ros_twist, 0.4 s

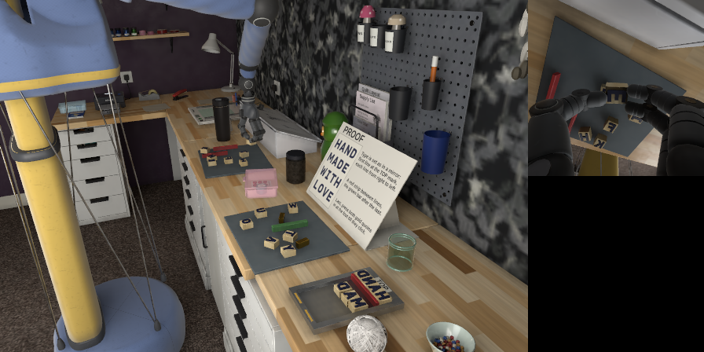R 723 71 828, 1 0 -100, 18 -98 0, 28, tips 0 -25 159, 15 25 160, -15 25 160. Base. Camera -36 -1573 1460, 41 82 -41, 89 -46 -4

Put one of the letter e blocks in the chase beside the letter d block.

twist: {linear: {x: -0.064, y: -0.277, z: 0.023}, angular: {x: -0.01, y: 0.00, z: -0.54}}
gripper: {position: 0.014}
thumb: {thumb_x: 0.000, thumb_y: 0.000, thumb_z: 0.000}
index: {index_x: 0.000, index_y: 0.000, index_z: 0.000}
middle: {middle_x: 0.000, middle_y: 0.000, middle_z: 0.000}
cmd_vel: {linear: {x: 0.000, y: 0.000}, angular: {z: 0.000}}
